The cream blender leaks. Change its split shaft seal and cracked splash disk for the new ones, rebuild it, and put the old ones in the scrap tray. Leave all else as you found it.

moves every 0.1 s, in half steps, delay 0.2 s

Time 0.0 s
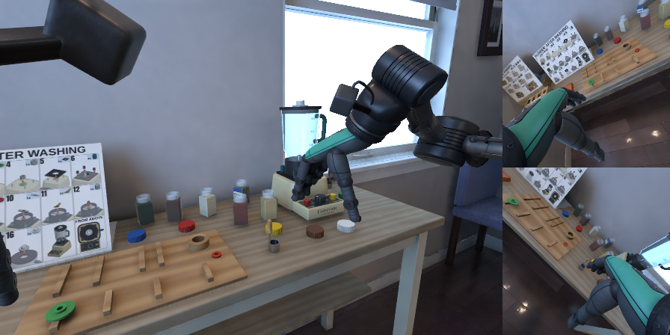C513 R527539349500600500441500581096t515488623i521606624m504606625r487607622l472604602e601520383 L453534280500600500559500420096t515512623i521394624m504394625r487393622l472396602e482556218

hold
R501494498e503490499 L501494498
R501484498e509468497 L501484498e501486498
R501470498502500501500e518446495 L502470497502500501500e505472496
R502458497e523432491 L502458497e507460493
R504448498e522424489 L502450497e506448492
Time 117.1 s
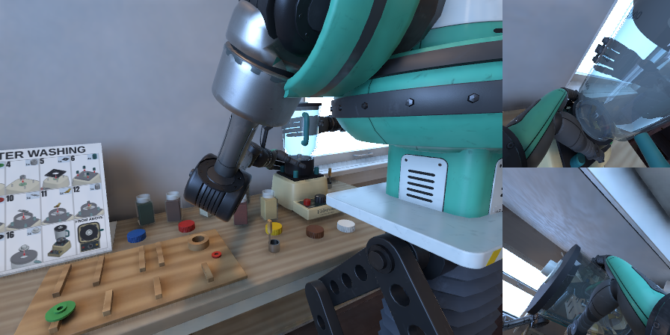C513 R541515470448505415414501552096t514479618i520614619m503614621r487612618l471604602e624479433 L537548466592536514516499401096t514513622i521391622m504394625r487395622l471396602e482532352

Rt503517505i501488504m501495501 Lt501503498i500499500m500497498r500495498
Li500502501m500499499l499497498
Lt500499500
Ll499498498
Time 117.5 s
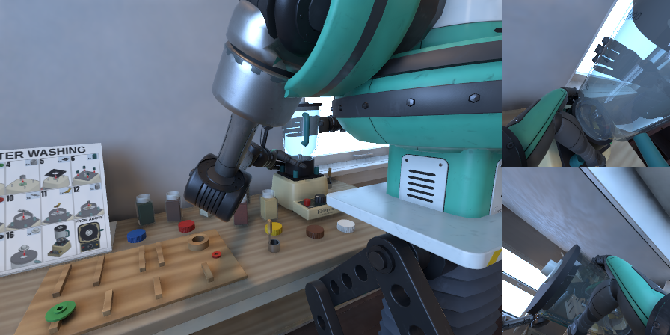C513 R541515470448505414414501552096t514479618i520614619m503614621r487612618l471604602e624479433 L537548466592537514516498401096t515519619i521387620m504388622r487387618l473392600e482532352

R501496498500504500500
R503496499500508500500
R507494497500516500500
R508494496500524500500 Ll500500501
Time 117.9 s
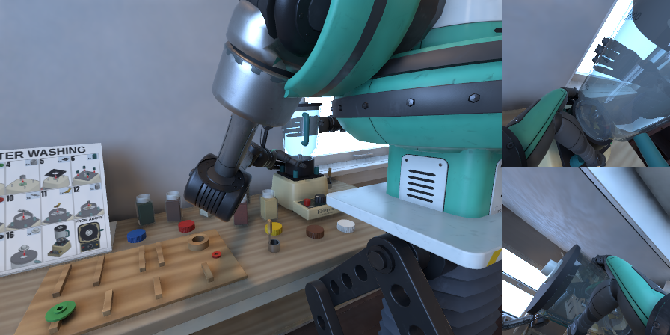C513 R541515470447505415415501553096t514479618i520614619m503614621r487612618l471604602e626478433 L537548466592537514516498401096t515518619i521388620m504388622r487387619l472390598e482532352

R507494493500532500500
R508496491500536500500
R510496490500540500500
R510496490500540500500
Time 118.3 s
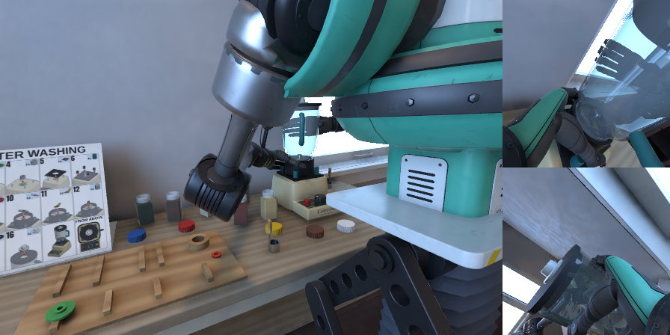C513 R541515469433504426426501567096t514479618i520614619m503614621r487612618l471604602e639476429 L537548466592537514516498401096t515518619i521388620m504388622r487387619l472390598e482532352

R508494488500540500500
R508496488500540500500
R506496487500540500500
R506494487500538500500
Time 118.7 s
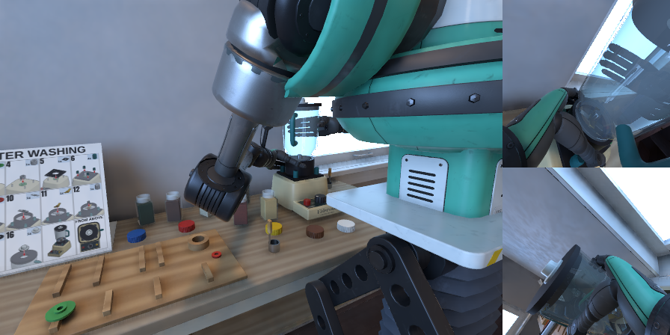C513 R542515468415504448448501585096t514479618i520614619m503614621r487612618l471604602e652477422 L537548466592537514516498401096t515518619i521388620m504388622r487387619l472390598e482532352

R505492489500538500500
R504494488500536500500
R504496488499534502500t502516505i502489504r500495502l500497502
R501494488499530502500
